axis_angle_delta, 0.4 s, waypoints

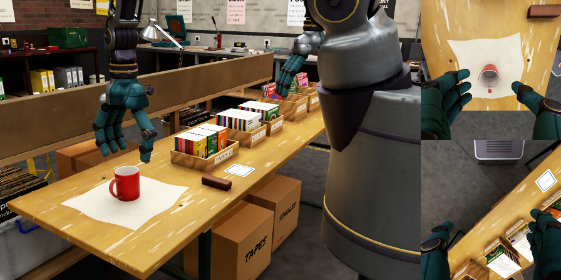R 722 -90 289, 0 0 -100, 0 100 0, 202, tips 0 -119 232, 37 116 235, 0 116 235, -37 116 235. L 446 648 168, 0 1 -100, -72 -70 -1, 109, tips 0 71 232, 37 -67 235, 0 -67 235, -37 -67 235. Camera -665 612 580, 92 -19 -33, -20 -98 1

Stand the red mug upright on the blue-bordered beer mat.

right position: 0.0 0.0 0.0; thumb: 0.0 0.0 0.0; index: 0.0 0.0 0.0; middle: 0.0 0.0 0.0; ring: 0.0 0.0 0.0
left position: -0.1 0.4 -1.0; gripper: 10.0; thumb: 0.0 -0.7 0.0; index: 0.0 0.4 0.0; middle: 0.0 0.4 0.0; ring: 0.0 0.4 0.0
